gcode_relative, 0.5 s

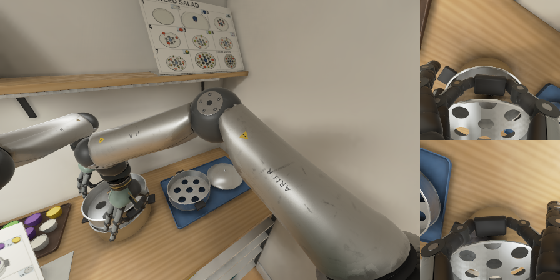R 511 141 160, 0 0 -100, -60 80 0, 42, tips 0 -30 145, 23 87 142, 0 29 146, -23 87 142. L 713 294 160, 0 -1 -100, 60 -80 1, 42, tips 0 31 145, 23 -78 145, 0 -28 146, -23 -78 145. Base. Head -18 31. Camera 142 -23 644, 82 -27 -51, -31 -95 0

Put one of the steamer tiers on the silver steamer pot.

T1 G91 G1 X0.6 Y-0.9 Z0.4 A0.0 B0.0 C0.0 S27.0
T2 G91 G1 X0.5 Y-0.9 Z-0.2 A0.0 B0.0 C0.0 S27.0
M100 (base) -1.0 1.9 1.2
